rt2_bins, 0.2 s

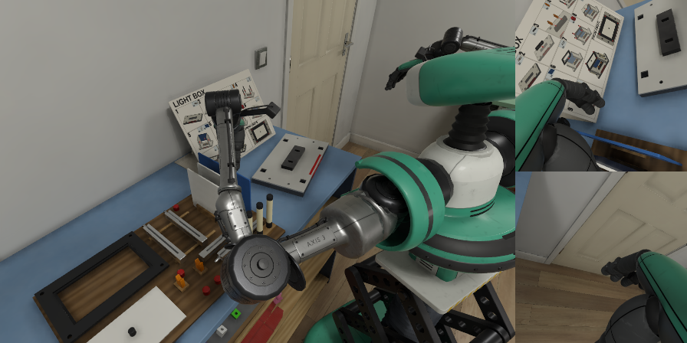R 445 -305 1131, 0 0 -100, 100 0 0, 96, tips 15 -12 123, 21 106 124, 4 106 125, -13 107 122, -28 104 102. L 401 370 1108, 0 0 -100, -88 47 0, 86, tips 15 4 124, 24 -97 125, 6 -97 125, -10 -40 66, -21 -39 59. Base. Camera -211 638 1554, 70 -38 -60, -48 -88 -1

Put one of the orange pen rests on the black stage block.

0 128 128 128 128 128 128 0 128 128 128 128 128 128 128 128 128 128 128 128 128 128 128 114 156 129 128 127 102 18 128 129 128 128 127 128 128 126 128 128 128 128 128 128 128 128 128 128
